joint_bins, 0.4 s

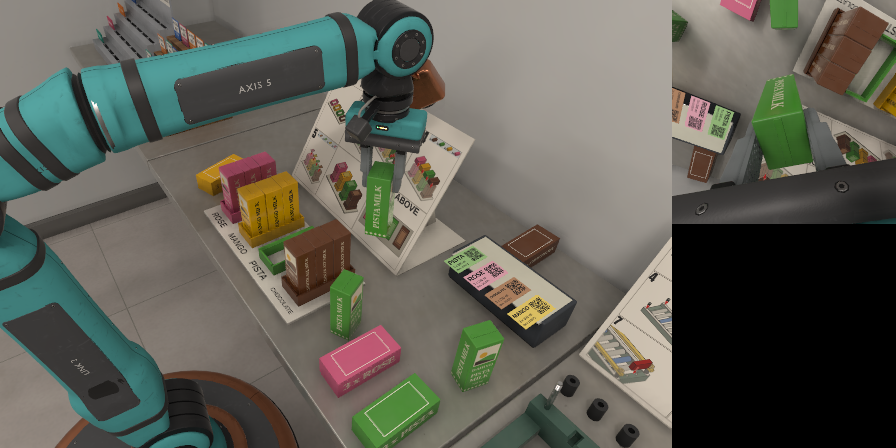R joints 9 -16 101 0 95 -48, 482 -67 256, 0 0 -100, -63 78 0, 38. Base. Camera 80 -555 694, 42 64 -64, 84 -54 0

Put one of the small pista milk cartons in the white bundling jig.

104 122 132 128 130 96 79 128 128 128
